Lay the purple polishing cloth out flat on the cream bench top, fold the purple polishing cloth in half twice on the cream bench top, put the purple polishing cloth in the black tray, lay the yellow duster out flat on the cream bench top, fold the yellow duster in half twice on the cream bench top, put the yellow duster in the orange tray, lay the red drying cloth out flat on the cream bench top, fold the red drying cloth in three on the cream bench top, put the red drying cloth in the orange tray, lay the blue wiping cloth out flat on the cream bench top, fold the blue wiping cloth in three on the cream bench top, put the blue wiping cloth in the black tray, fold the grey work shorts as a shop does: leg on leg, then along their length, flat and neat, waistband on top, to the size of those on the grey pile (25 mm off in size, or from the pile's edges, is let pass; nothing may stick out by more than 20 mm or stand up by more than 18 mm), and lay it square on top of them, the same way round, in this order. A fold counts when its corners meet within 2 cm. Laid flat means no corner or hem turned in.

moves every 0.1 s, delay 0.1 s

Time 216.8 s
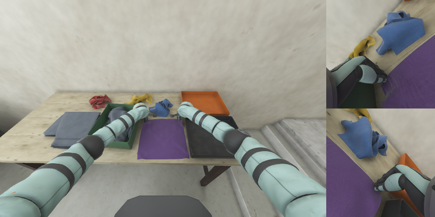C544 R528653380500600494499506600000t511535606i518540605m504539606e567589298 L469653379501600495514495401000t512465605i518458606m503460606e433594294 E500540

hold
hold
hold
hold
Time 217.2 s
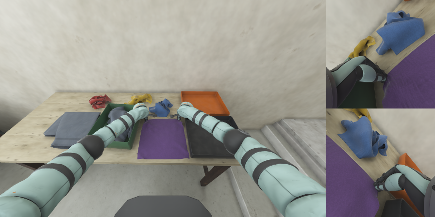C544 R528653380500600494499506600000t511539605i519541605m503537605e567589298 L469653378501600495514495401000t512462605i519458605m505462605e433594294 E500540

Lm499504498
hold
Rt503512496
R500500499 L500499499
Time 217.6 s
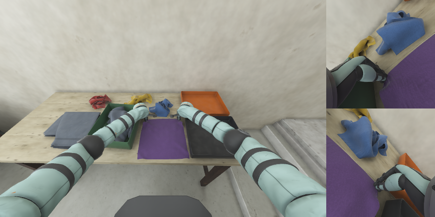C544 R528653380500600494499506600000t511539604i519540605m503537605e567589298 L469653378501600495514495401000t511461605i519458605m503463605e433594294 E500540

R500494499 L500494500
R500489499 L501489500
R501487499 L502486500
R502487499 L501487500
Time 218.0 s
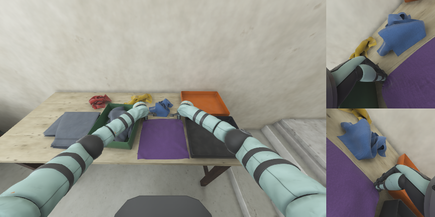C544 R528650379500600494499506600000t511540605i519540605m503537605e568589298 L469650378501600495514495401000t511461605i519458605m503463605e432594294 E500540

R501487499 L500488500
R500489500 L500490499
R500494500t502497500i498501500m500505500 L500495499
Lt501502500i499500500m500495501
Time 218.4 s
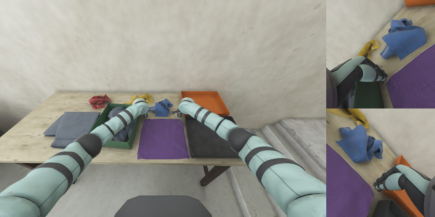C544 R529645380500600494499506600000t511540605i519540605m503537605e571587298 L469644379501600495514495401000t511461605i519458605m503463605e431593295 E500540

R500500499i499500500 L500500499500500501500
Rt502505498i499495498m501500500
Rt502508497i499493498
Rt502509497 Lt501499499i500502499m500499500
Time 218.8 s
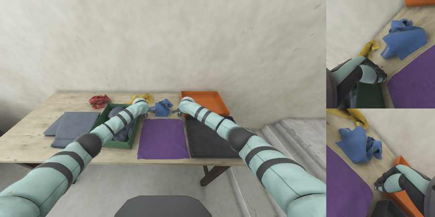C544 R529644380500600494499506600000t512537604i518543606m503541604e571587298 L469644379500600495514495401000t512463605i518457606m503460605e431593295 E500540

Rt502508497m500498499 Lt501498499
Rt502506498i500495498m500499499 Lt501495498i499504498m501500499
Rt502505499m500499500 Lt501492497i499506498m501502499
Rt502506498i499495498m500499500 Lt502491497i499507498
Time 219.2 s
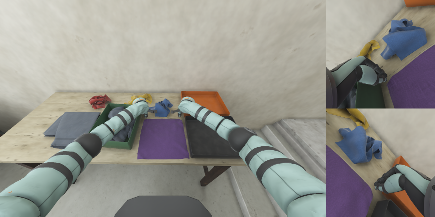C544 R529644380500600494499506600000t512538604i518542606m504541604e571587298 L469644379500600495514495401000t512463604i518457605m504459605e431593295 E500540

Lt502490497i499508497
Lt501493498i499506498
Rt502506498 Lt501496499i500504499m500501500
hold
R499501499501500500500t502505499i500496499m500500499 L501501499t501498499i500503499m500499500
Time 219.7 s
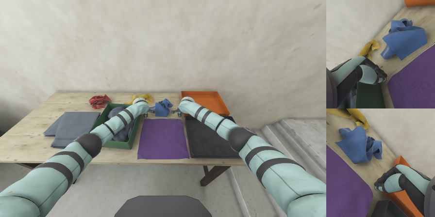C544 R529644380500600494499506600000t511537604i518543606m504541605e571587298 L469644379500600495514495401000t512463605i518458606m504459605e431593295 E500540

R498501499t501495500i500505501m500508501 L502501499501501500500t501506500i500494501m499491500
R497502498502500500500t501482501i501516501m500516502 L504502499502502500500t501518500i501483501m499482500
R496503497503500500500t501476500i501521500m500519501 L505503498502503500500t501522500i500480500m500479501
R496504497503499500500i500519499m500517499 L506504498503503500500t500518500i499482499m500484500
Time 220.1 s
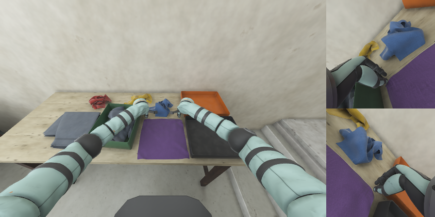C544 R528645380500600496499504600011t512528605i518551607m504552606e571588298 L471645379500600497512497401012t513473605i519449607m503447605e432593295 E500540

R497506497503499499500i499510498 L505506499503502500500i499489499
R498508498 L503508499
R499510499m500502500 L501510499
R500511499 L500511500
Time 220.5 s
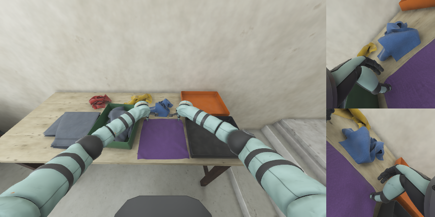C544 R526648379501600500498500600039t513514604i517565605m504565605e570590297 L472648379500600500510500400039t512487605i518435606m503435605e432594294 E500540

R501512499 L500512500
R500510499 L500510499
R499507499 L500507498
R499504499 L500504498
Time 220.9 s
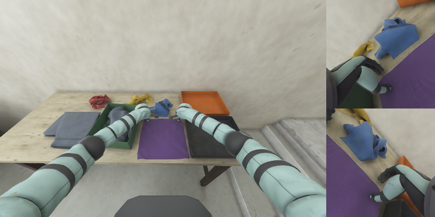C544 R526652379501600499498501600040t513513604i517565605m504565605e568591297 L472652379500600500510500400040t512487605i518435606m503435605e434595294 E500540

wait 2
L500501499
R500502500 L500502499
R500503500 L500503499
R500504499 L500504499
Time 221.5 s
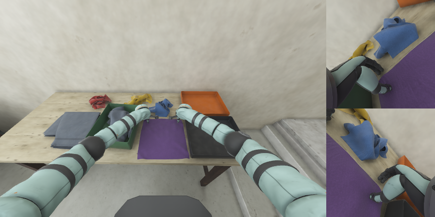C544 R526653379501600500498500600040t513513604i517565605m504565605e567591297 L472653379500600500510500400039t512487605i518435606m503435605e434595294 E500540

hold
Lt501500500
Li500501499
hold
R500505500
hold
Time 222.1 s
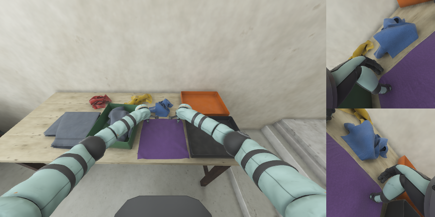C544 R526653380501600499498501600039t512513604i517565605m504565605e567591297 L472653379500600500510500400039t512487604i518435605m503435605e435595294 E500540

R501504499 Li500499501
Ri501501501 L500505500t501501500
hold
Lm501499500
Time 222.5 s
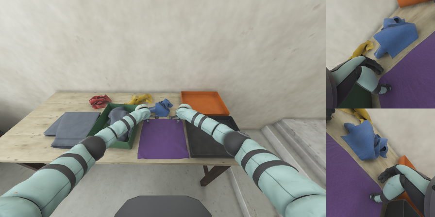C544 R526653380501600499498501600040t513513604i518565605m504565605e567591297 L472653379500600500510500400039t512487604i518435605m503435605e435595295 E500540

Lt502500500
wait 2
Ri500501500 Lm499500500
Rt500502500i500497499m500498500 Lt501498500i500502500m499502500
Rt500508500i500491500m500492500 L500504499t500492500i500508500m500508500
Rt500512500i500488500m500488500 Lt500488500i500512500m500512500
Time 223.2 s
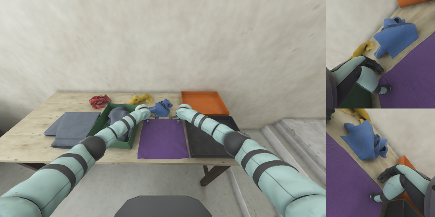C544 R526653380501600500498500600038t513513604i518564605m504564605e567591297 L472653379500600500510500400039t513487604i517435605m503435605e435595295 E500540

R500504500t500512500i500488500m500488500 Lt500489500i500513500m500512500
Rt500511500i500492499m500490500 Lt500489500i500513499m500511500
Ri500492499m500495500 Lt500492500i500509499m500505500
Rt500499500m500498500 Lt500497500i500508499m500504500
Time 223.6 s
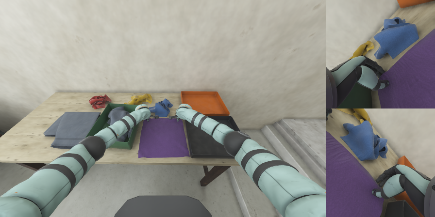C544 R526653380501600500498500600015t512525605i518553605m504552606e567591297 L472653379500600501510501400013t513474605i518446606m504450605e435595294 E500540

Rt501506498i499494499m500496498 Li500502500m500501500
Rt501512496i499491497m500493497 L499504500t501495498i500505498m500503499
Rt502516494i499489496m500493497 Lt501488496i500508497m500505498
Rt501513496 Lt502485495i499510496m500506498
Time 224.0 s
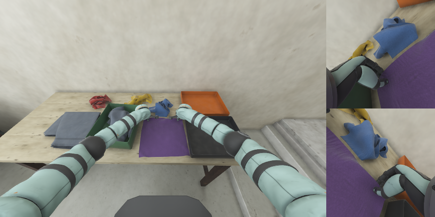C544 R526653380501600500498500600001t513532603i517546604m503547604e567591297 L472653379500600500510500400004t513469603i518453604m504453605e435595294 E500540

Rt501508497 Lt501488496
R500503499t501508497 L499504499
Rt501509497 L499504499
Lt501492497i500507498
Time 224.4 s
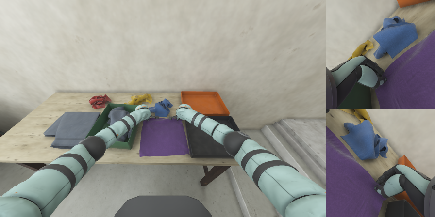C544 R526653380501600500498500600000t513534602i517545604m503545603e567591297 L472653379500600500510500400000t513465603i517454604m503456604e435595294 E500540

Rm500497499 Lt501493497
Ri500493498 Lt501494498i500506498
Lt501495499i500504499m500501500
Lt501497499i500503499
Rt502510497i499492497m501496499 Lt501498499
Rt501509497i499493497 Lt501495499i500504499
Lt501491497i500507498m500503499
R500504499
Lt501490496
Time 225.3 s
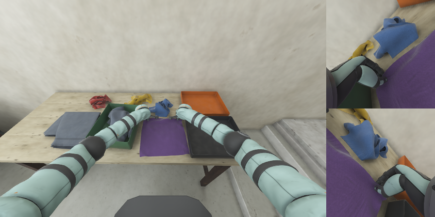C544 R526653380501600500498500600000t513534603i517545604m504545604e567591297 L472653379500600500510500400000t513466603i518455605m503457604e435595294 E500540

Li499507497
Rm500497499
hold
R500503498i500493498 L500503498
R500501497 L500501497500501500500
R501497495500501501500t501508497 L500497494
R501492492 L500491491
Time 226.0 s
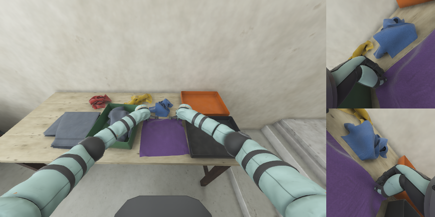C544 R526653379501600500499500600000t513534603i517544605m504544604e568591296 L472653378500600500509500400000t513465603i518455605m503457604e434596293 E500540

R501487489t501509497m500497499 L500486488
R501483485 L500483485500501500500
R501481483 L500481482
R501481483i500492497m500497499 L501481481499501500500
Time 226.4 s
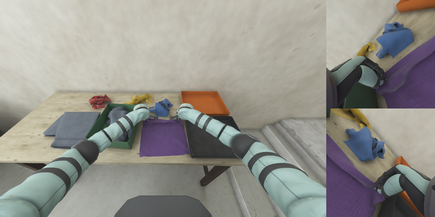C544 R527646374500600500499500600000t513534603i517545605m504543604e574592295 L473646373500600501508501400000t513465603i518455605m503457604e428598291 E500540

R501481482499499500500 L501481480
R500481480t501510497i499492497 L501480479
R501480479 L500480477500501501500
R502481478m500497499 L500481476e489503494
